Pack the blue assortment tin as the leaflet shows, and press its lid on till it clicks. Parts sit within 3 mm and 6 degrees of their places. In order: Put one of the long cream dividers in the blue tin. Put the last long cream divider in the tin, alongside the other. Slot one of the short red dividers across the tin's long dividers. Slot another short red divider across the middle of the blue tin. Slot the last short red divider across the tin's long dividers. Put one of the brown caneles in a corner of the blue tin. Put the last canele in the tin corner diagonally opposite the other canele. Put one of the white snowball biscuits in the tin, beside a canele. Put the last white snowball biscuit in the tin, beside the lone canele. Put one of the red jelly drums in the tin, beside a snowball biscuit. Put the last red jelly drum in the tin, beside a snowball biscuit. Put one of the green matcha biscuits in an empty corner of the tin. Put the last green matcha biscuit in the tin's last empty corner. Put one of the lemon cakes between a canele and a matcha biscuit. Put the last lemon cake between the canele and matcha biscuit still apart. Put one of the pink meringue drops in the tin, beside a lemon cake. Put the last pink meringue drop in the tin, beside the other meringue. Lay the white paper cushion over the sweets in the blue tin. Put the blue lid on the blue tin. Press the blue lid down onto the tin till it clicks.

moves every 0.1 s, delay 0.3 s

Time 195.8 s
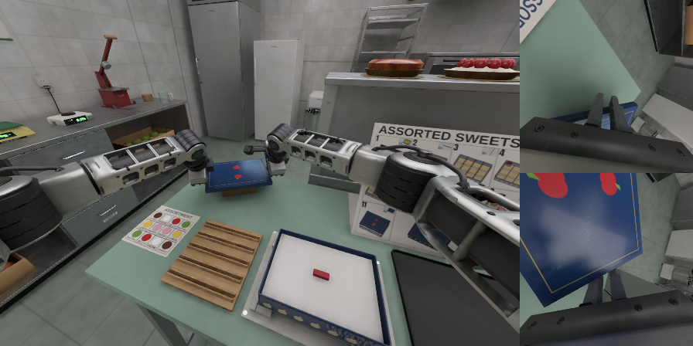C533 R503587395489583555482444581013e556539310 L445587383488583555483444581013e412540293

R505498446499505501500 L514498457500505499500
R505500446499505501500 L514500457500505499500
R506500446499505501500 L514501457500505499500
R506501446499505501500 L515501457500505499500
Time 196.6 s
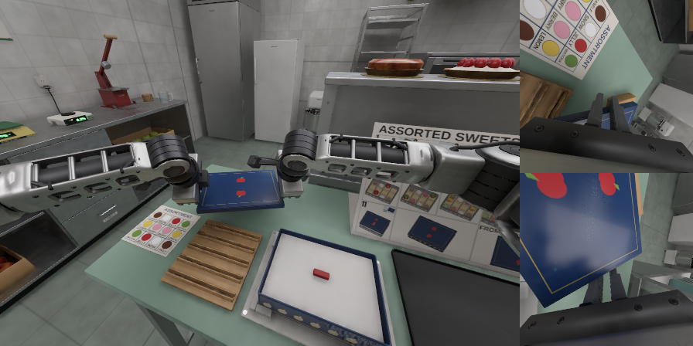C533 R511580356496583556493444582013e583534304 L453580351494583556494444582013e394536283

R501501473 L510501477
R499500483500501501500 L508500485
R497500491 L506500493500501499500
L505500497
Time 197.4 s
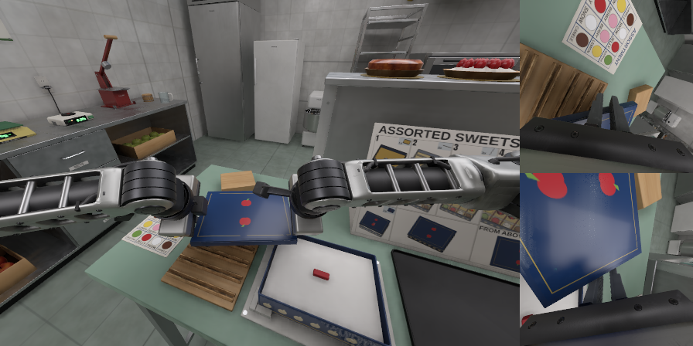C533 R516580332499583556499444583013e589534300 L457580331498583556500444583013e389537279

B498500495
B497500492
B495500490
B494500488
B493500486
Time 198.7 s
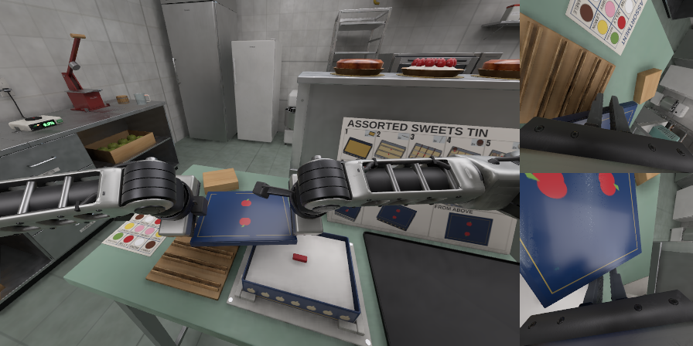C533 R516580332499583556498444583013e588534301 L457580331498583556500444583013e389537279

B495501490
B497500492
B498499495
hold
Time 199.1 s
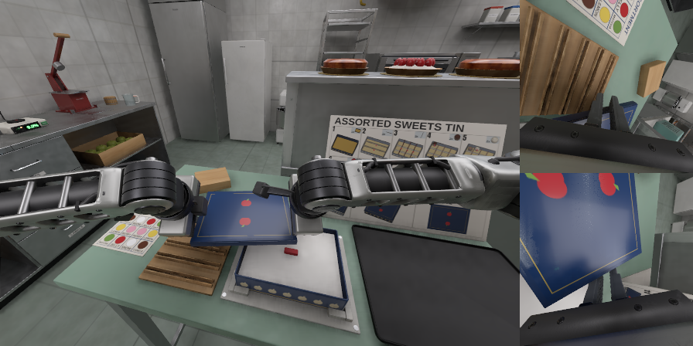C533 R516580332499583556498444583013e588534301 L457580331498583556500444583013e389537279

B499500499
B498501497
B497500494
B496500491
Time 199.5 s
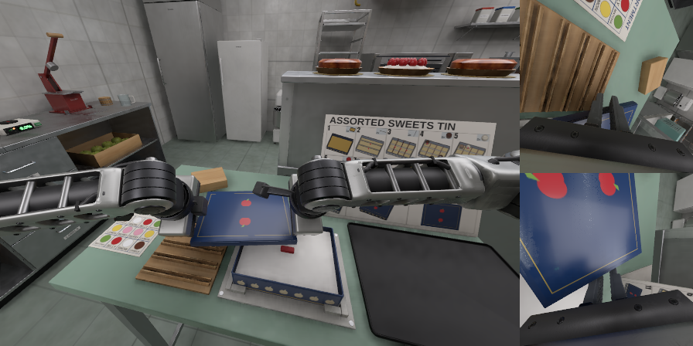C533 R516580332499583556498444583013e589534300 L457580331498583556500444583013e389537279

B495500489
B494500487
B493500486
B492500484
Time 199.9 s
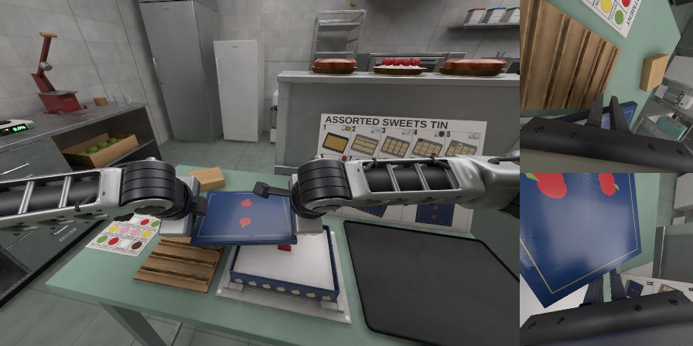C533 R516580332499583556499444583013e588534301 L457580331498583556500444583013e389537279

B492500483
B492500483
B492500484
B493500484
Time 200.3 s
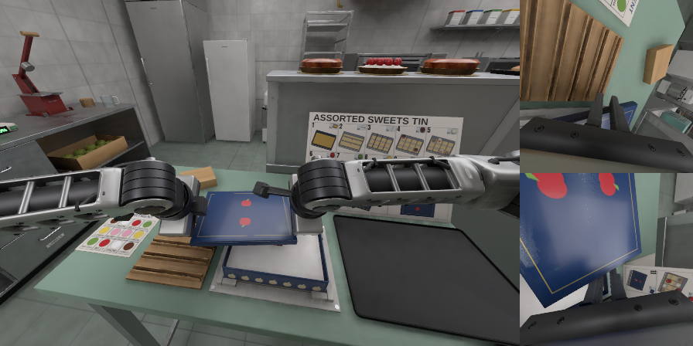C533 R516580332499583556498444583013e588534302 L457580331498583556500444583013e389537279

B493500485
B494500486
B494501488
B495501491
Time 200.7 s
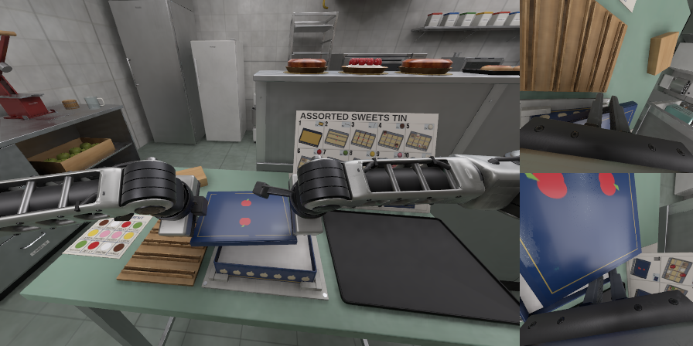C533 R516580332499583556498444583013e588534301 L457580331498583556500444583013e389537279

B497500493
B498499495
hold
B499500498
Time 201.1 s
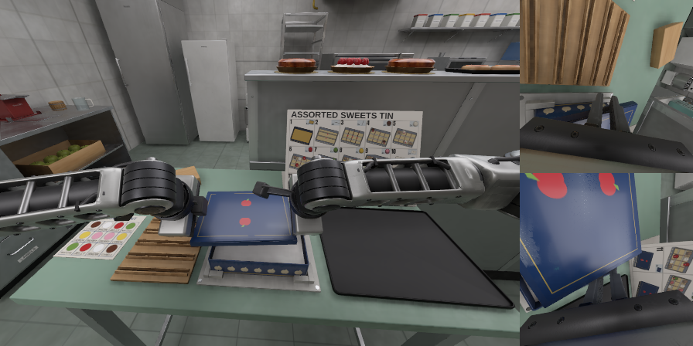C533 R516580332499583556498444583013e589534301 L457580331498583556500444583013e389537279

B497501494
B495500490
B493500487
B493500486
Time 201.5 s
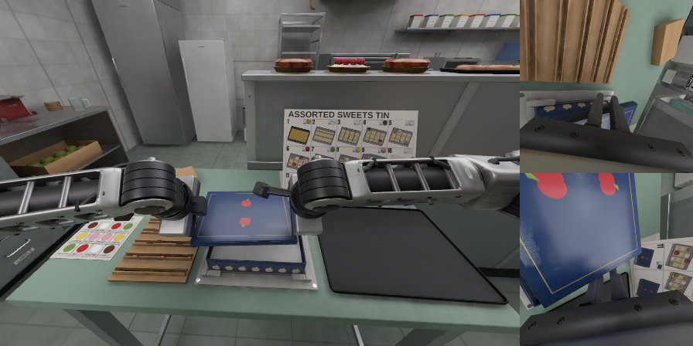C533 R516580332499583556498444583013e589534301 L457580331498583556500444583013e389537279

B494500486
B495500489
B497500493
hold
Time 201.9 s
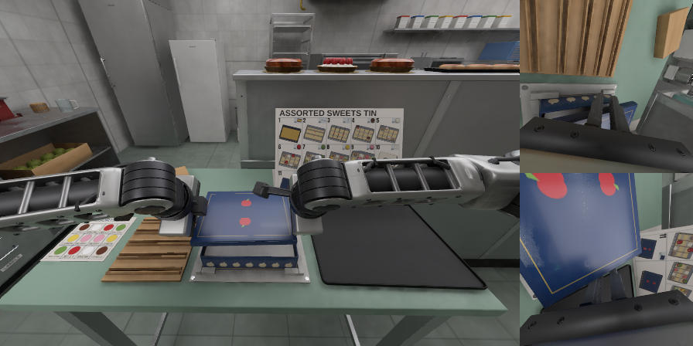C533 R516580332499583556498444583013e588534301 L457580331498583556500444583013e389537279

hold
hold
hold
R495504498 L504504498
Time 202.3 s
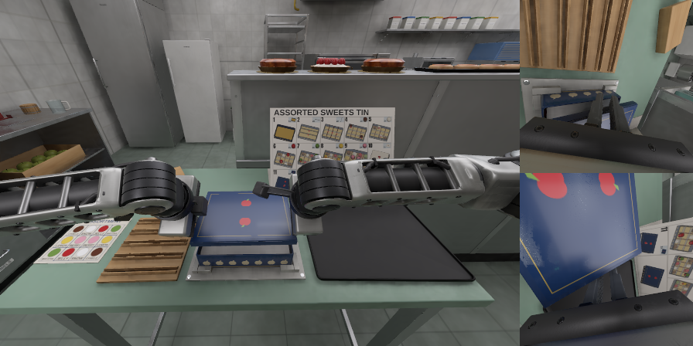C533 R516580332499583556498444583013e589534300 L457580331498583556500444583013e389537279

R494509497 L504509497
R494512497 L504512497
R495512498 L505512498
R496508499 L505508499
hold
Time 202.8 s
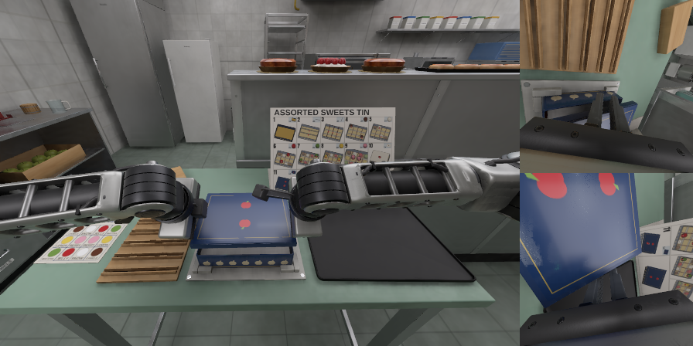C533 R516582332500583556498444583013e588535301 L457582330498583556500444583013e389538279

hold
hold
R496501500 L506502501500501499500
R497503500500501501500 L507504502
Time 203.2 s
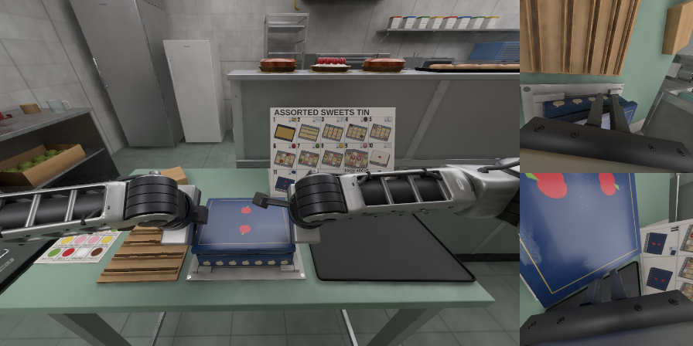C533 R516586332499583556498444583013e588537301 L457586330498583556500444583013e389540278

R497505500 L507506501
R496505499 L506505500
R496505499 L505505500500501498500
R496505499 L506505499
L505504499
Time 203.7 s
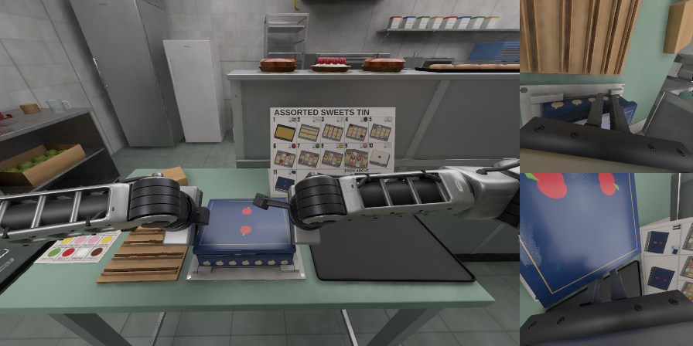C533 R516587332500583556499444583013e588538300 L457587331498583556500444583013e389541279

hold
hold
R495502500 L506503499
R494505500 L507505499
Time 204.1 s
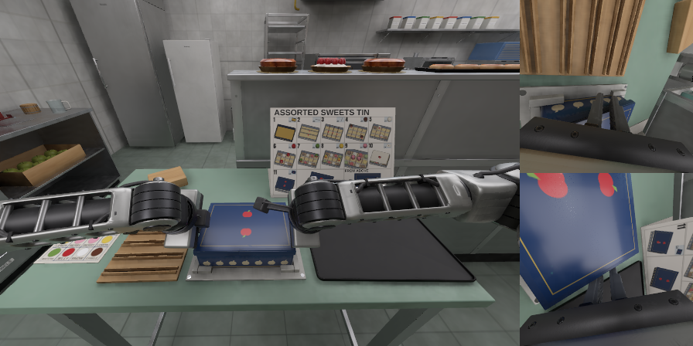C533 R516589332500583556499444583013e589539300 L457589331499583556500444583013e389542278

R494507500 L507507499
R494509500 L507509499
R494511500 L507512499
R494512500 L507513499
R493512500 L508513499
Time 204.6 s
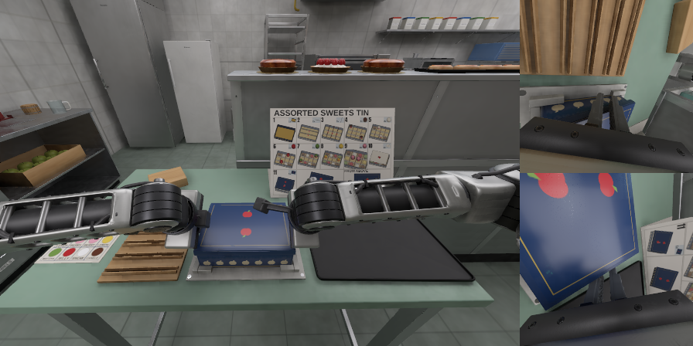C533 R516589332500583556499444583012e588539301 L457589331499582557500443582012e389542279

R493511500 L508512499
R493509499
L507509499
hold
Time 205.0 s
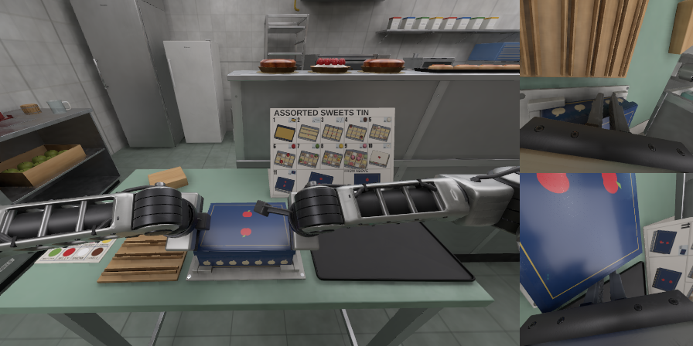C533 R516592332500583556499444583012e589541300 L457591331499582557500443582011e389543278

R494506500
L507509499
R493508500 L508511499
R493510499 L509513499
R492511499
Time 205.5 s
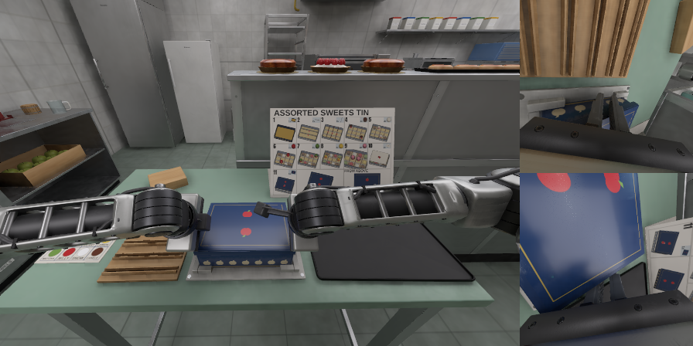C533 R516592332499583556500444583012e589541300 L457592332500582557500443582012e389544278

hold
hold
R491512499 L510513499
R490512499 L510515499
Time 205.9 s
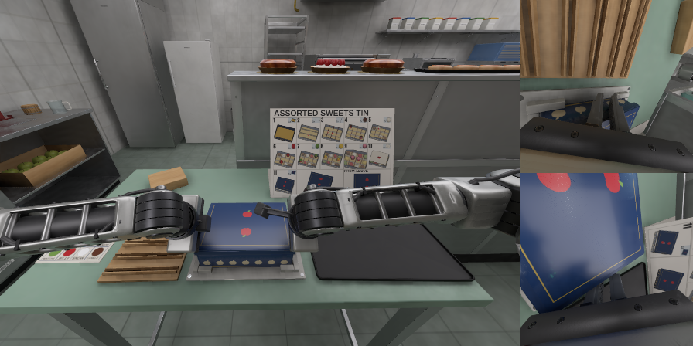C533 R516593333499582557500443582012e589541301 L457593332500582557499443582012e389544279

hold
R490512499
L511514498
hold
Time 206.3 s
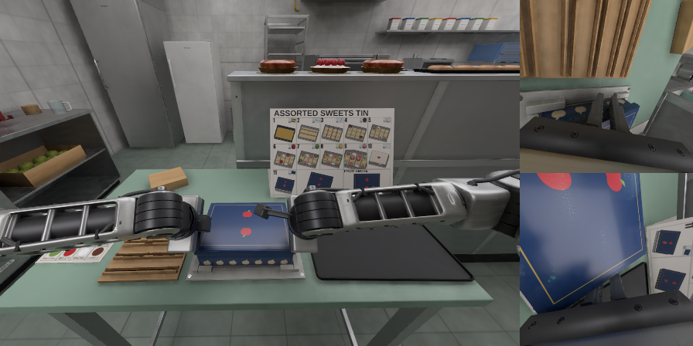C533 R516593333499582557500443582012e589542301 L457593332500582558499442582012e389544279

R492511500 L509512499
R499507500 L501507499499501501500
R507500500 L493500499
R512489500 L488489499
R513476498501500498487 L486476497501500501487
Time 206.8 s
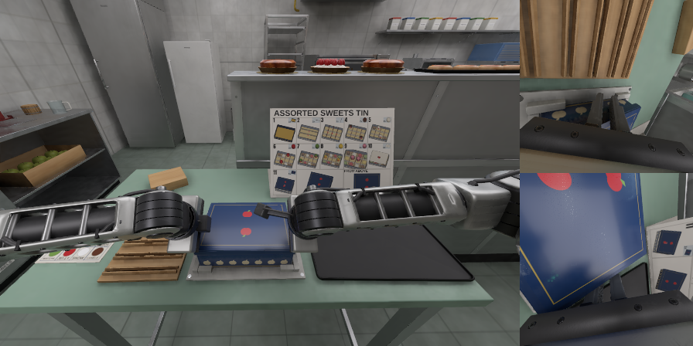C533 R516593333498583556500444583012e589542301 L457593332500582557499443582013e389544278

R519473486501500499500 L482473485
R525476477e525483482 L476476476
R522484477e521488483 L480483477
R514491484 L486490484
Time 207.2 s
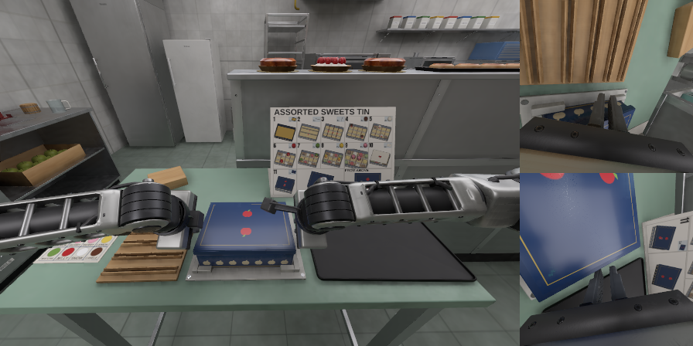C533 R520588331499583555499445583012e593539298 L453588330500583556500444583000e386541275

R507497493 L493497493
hold
hold
hold
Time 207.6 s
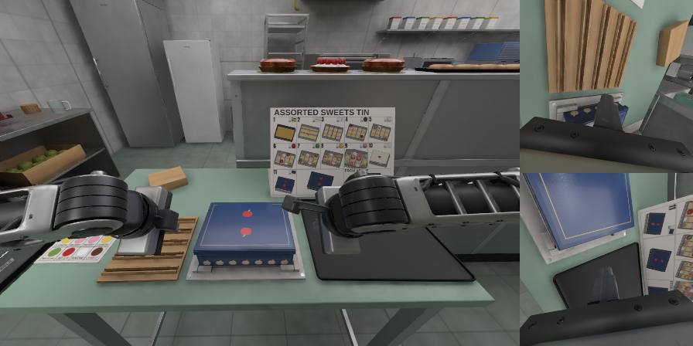C533 R529581323499583556499444583000e601534291 L445580321500583556500444583000e378537266

hold
hold
R500501499
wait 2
R500501500
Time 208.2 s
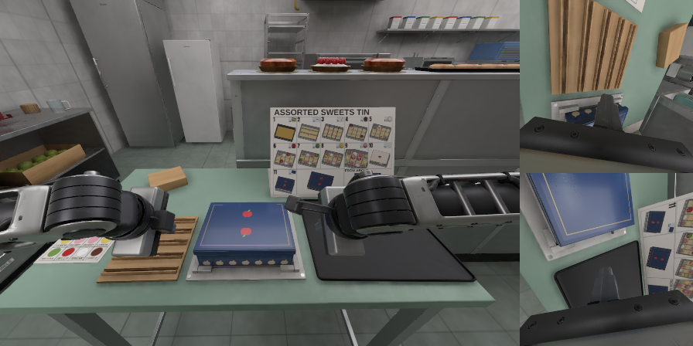C533 R529580322499583556499444583000e602534291 L445580321500583556500444583000e377537265

hold
L501500500
R495498502 L505498502
R488496504 L511496504e508496512
R477495508 L522497508e517497523
R467497511 L532499511e527500532
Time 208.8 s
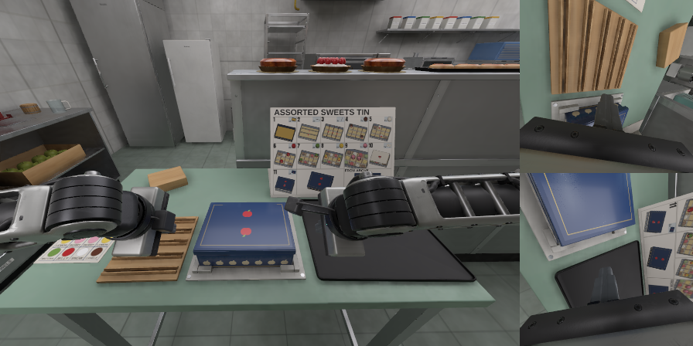C533 R529581322499583556499444583000e602534291 L445580321500583556500444583000e377537265

R463505512 L536505512e531504533
R465510512 L534510511e529506528
R474510509 L525511508e522505519
R485508505 L515508505
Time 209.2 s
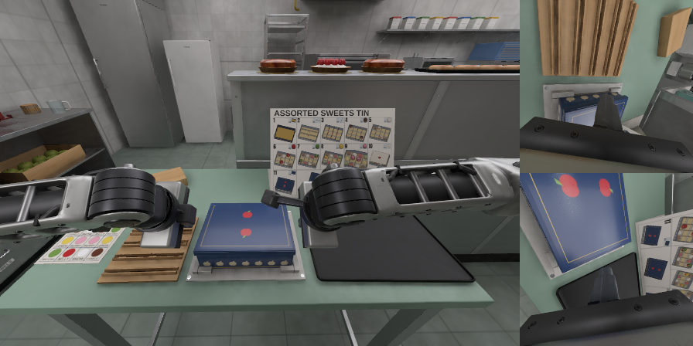C533 R518580326500583556499444583000e592534298 L456580325500583556500444583000e385537274

R494504501 L507504502
R497503500
hold
R498503500
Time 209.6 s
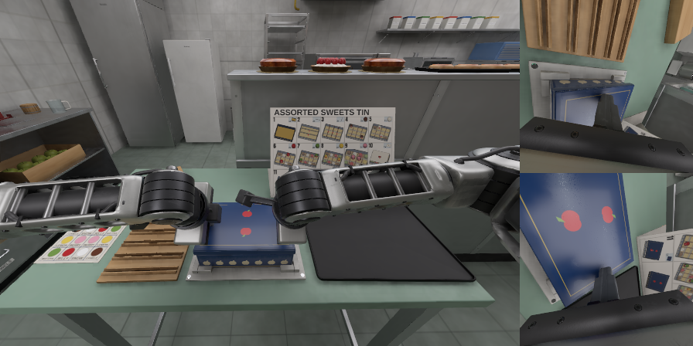C533 R509583329500583556500444583000e581535305 L465583328499583556500444583000e394538283

hold
R498505500 L500505500
R499508500 L500508500
R499511500 L500511500
R499513500 L501513500
R499513500
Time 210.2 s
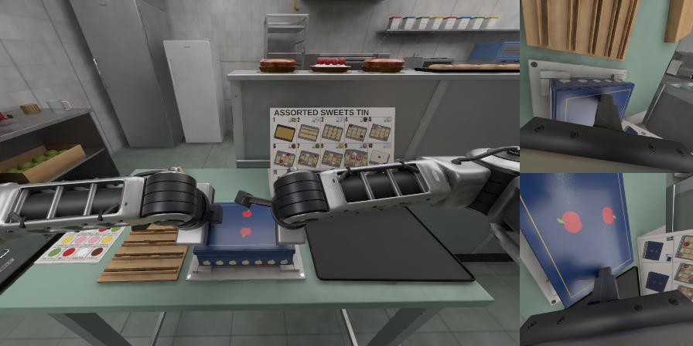C533 R508583329500582557499443582000e580536305 L465583328499582557500443582000e395539284

hold
hold
R499514500 L500513500
R499515500 L501515500
hold
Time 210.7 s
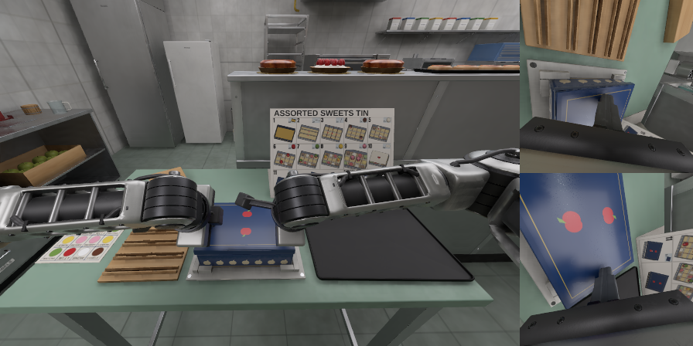C533 R508583330500581558500442581000e580536306 L465583329499582558500442582000e395539284

hold
R499516500 L501516500
R499517500 L501517500
R499518500
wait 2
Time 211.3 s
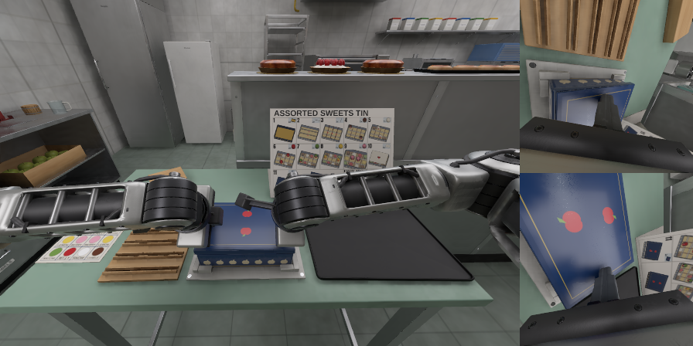C533 R508584330500581559500441581000e580537306 L465584329499581559500441581000e395540285

R499512500 L501511500
R500504499495499500540 L499504499496501500540
R504490496496499500540 L495490497497501500540
R511478491497499500540 L488477491497500500540
R522468485498500500540 L478468484498500500540
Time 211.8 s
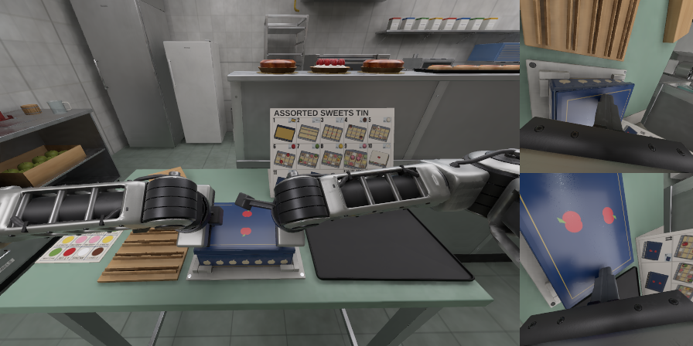C533 R508583329500581558500442581000e580537305 L465583329499582558500442582000e395539284

R529463484500500500540 L471464483500500500540
R530468484500500500534 L470469483500500500534
R527473485e526484481 L474473484
R520481489e518487485 L481481488
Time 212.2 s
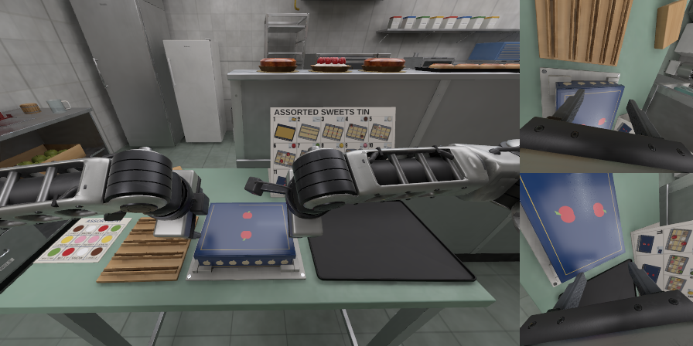C533 R515572325499583556500444583086e585532302 L459572324500583556500444583086e390534280

R513489493 L488489493
R506496497 L494496498
hold
hold
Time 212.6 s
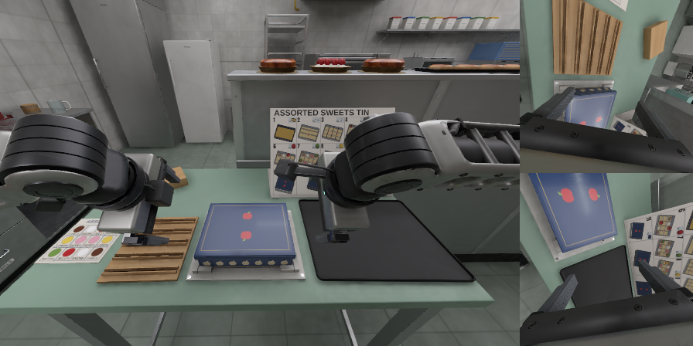C533 R525562320499583556499444583110e596525295 L449562318500583556500444583110e381529270

R499506503498500500460 L501505503497500500460
R498512507494500500460 L503511506494500500460
R495519511489500500460 L506519511489500500460
R492524513485500500462 L507525513485499500462
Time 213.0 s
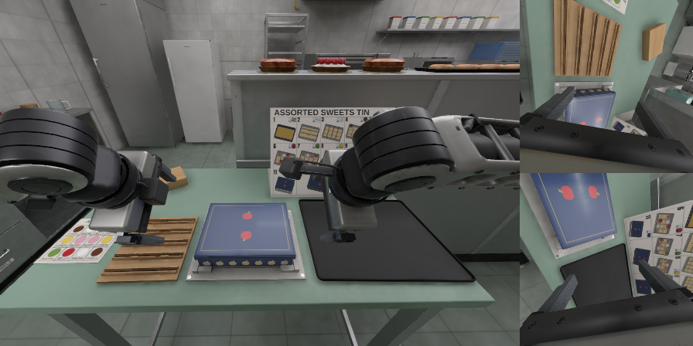C533 R526561319499583556499444583105e598525294 L448561318500583556500444583110e380529268

R491528514483499500500 L508527515483499500500
R492529514484499500500 L508527515484499500500e517506519
R492531514488500500500 L509530515488499499500e517508516
R491533513493500500500 L509532514493500499500
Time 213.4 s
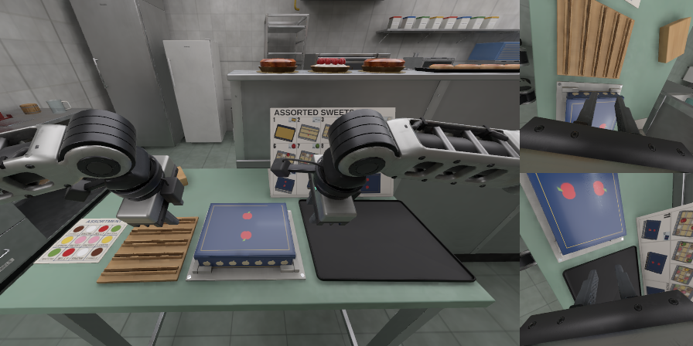C533 R523570324500592540499460592032e595528296 L451570323499592540499460592032e384531274

R491531508497500500500 L508532508496500500500
R492526503499500500500 L507527503499500500500
R495518500 L505519500
R498511500 L502511500
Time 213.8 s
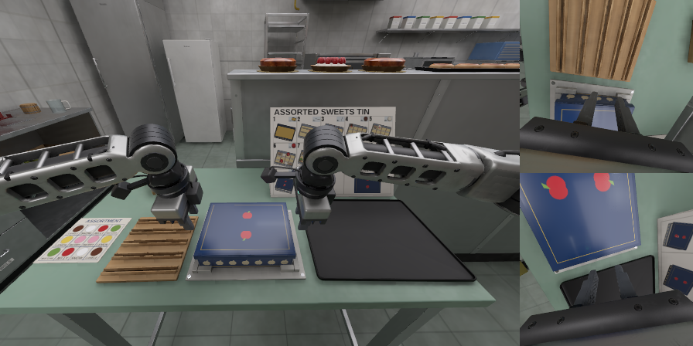C533 R519583330500597525499475597032e590534299 L455583329500597524499476597032e391534280

hold
R500502499
L500500500
hold
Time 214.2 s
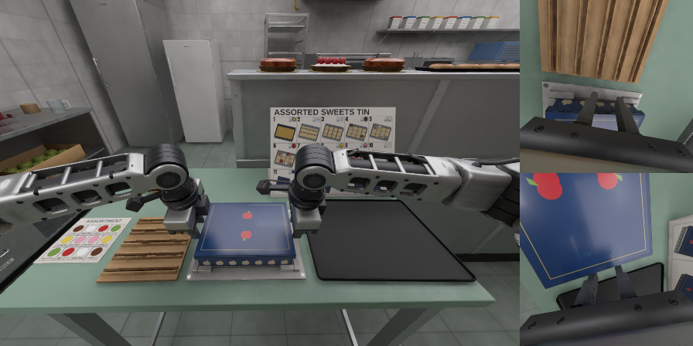C533 R518590330500597524499476597032e588538301 L456590329500597524498476597032e393539282

hold
R498499500 L502501499
R496499500 L505501499
R494499501 L506501499
R494500501 L505501500
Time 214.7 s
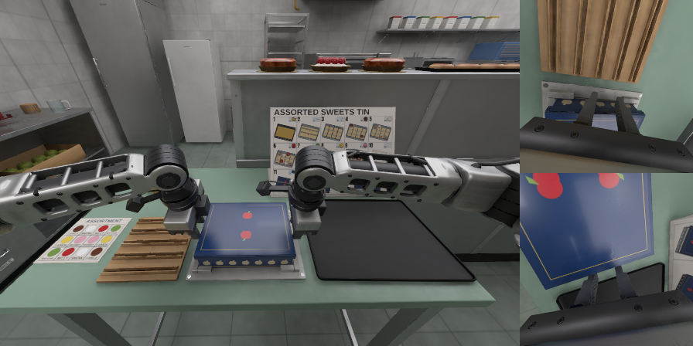C533 R517591330500597524499476597032e588538301 L456590329500597524498476597032e393539282

R495499500 L505500500500500500500
R495498500 L505499500
R495496500501500501500 L505497500
R495496500
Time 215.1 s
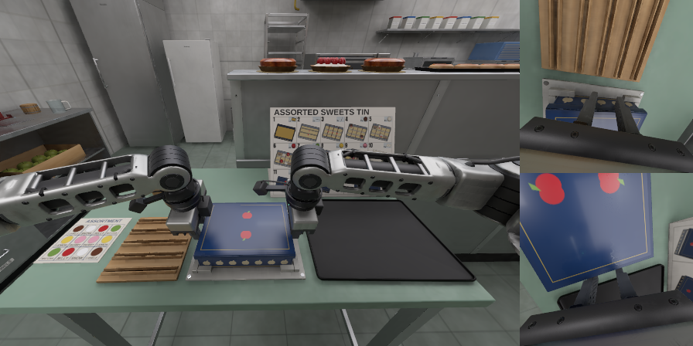C533 R516590330501597524498476597032e586538302 L457590329499597524498476597032e394539283

L505497500
hold
hold
hold
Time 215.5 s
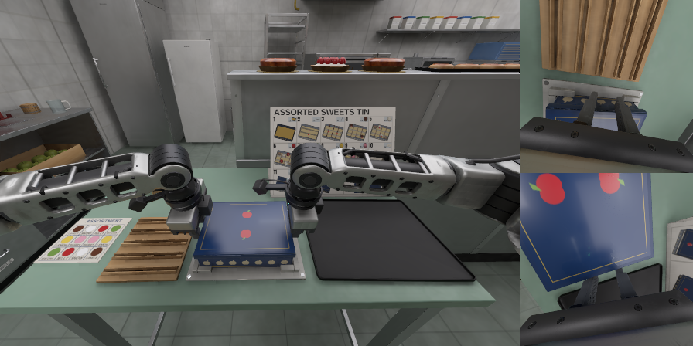C533 R516589330501597525498475597032e586538302 L457590329498597524498476597032e394539283

R496495500500500502500 L505494499501500499500
R496491500500500503500e500493500 L505489499501500500500
R496490499 L505487499
R496490499 L505489500
L504493500
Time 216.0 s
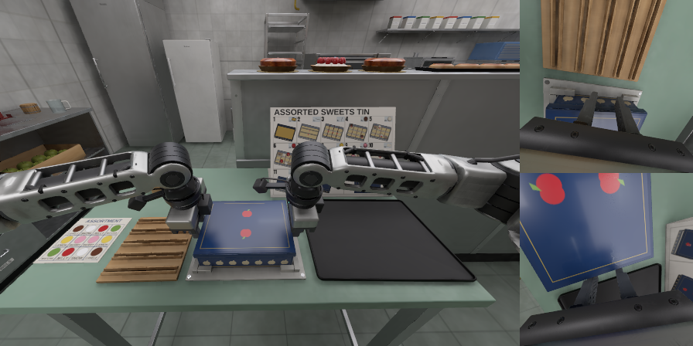C533 R516588330500597524498476597032e586538301 L457588329498597524498476597032e394538283

hold
hold
R496499500
hold
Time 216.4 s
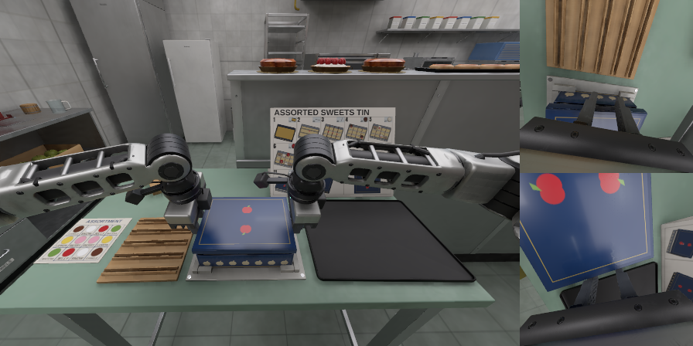C533 R516585330499597525498475597032e587536301 L457585329497597524499476597032e394537283

R496501500 L505502499
R496504500 L505504499
R496506499 L505506499
R496506499 L505506499
R496506499 L505506499
R495505500 L505505499
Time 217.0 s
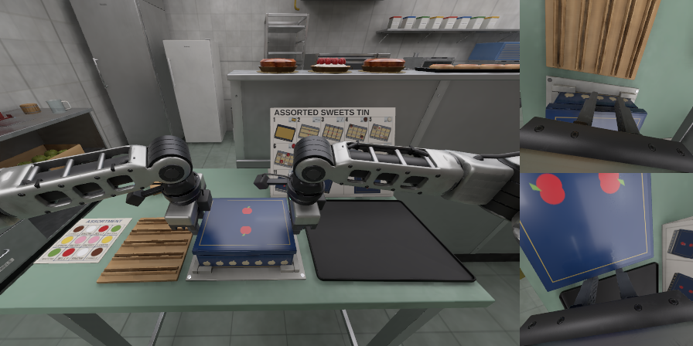C533 R516587330499597525498475597032e587536301 L457586329497597524498476597032e394537283

L505503500
L505501500
hold
R496500499
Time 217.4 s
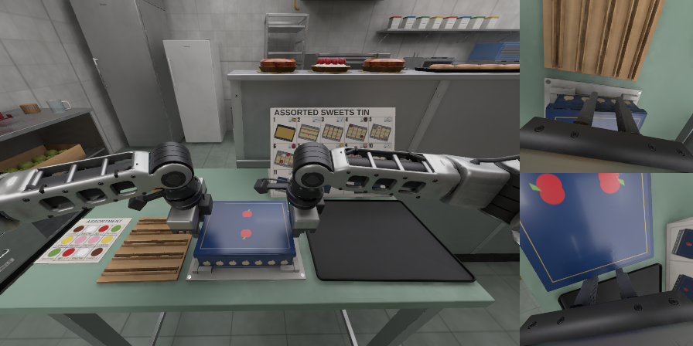C533 R516589330500597524498476597032e587537301 L457589329497597524498476597032e394538283

hold
R495501499 L506501499
R493503500 L506503499
R493505500 L507504500
R493505500 L507505500
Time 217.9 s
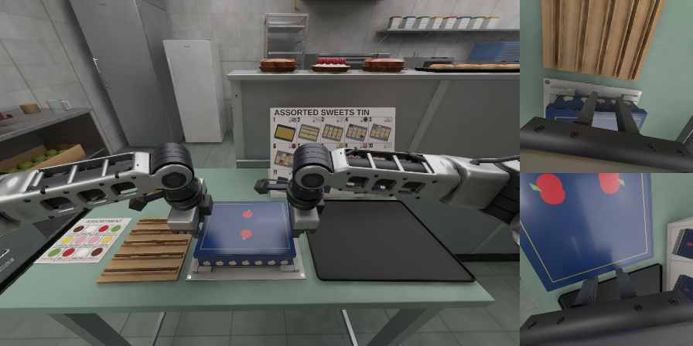C533 R516589330500597525498475597032e587537301 L457589329497597524499476597032e394538283

R494505499 L507505499
R494507499 L507507499
R494509499 L507509499
R493509500 L507510499
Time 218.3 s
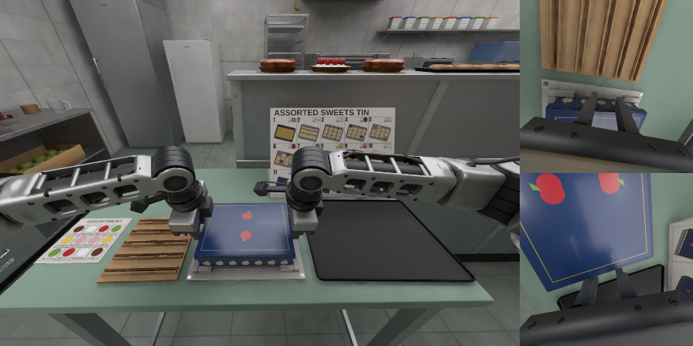C533 R516591330500597525498475597032e587538302 L457591329497597525498475597032e395539284

R493509500
hold
hold
R494505500 L507506500
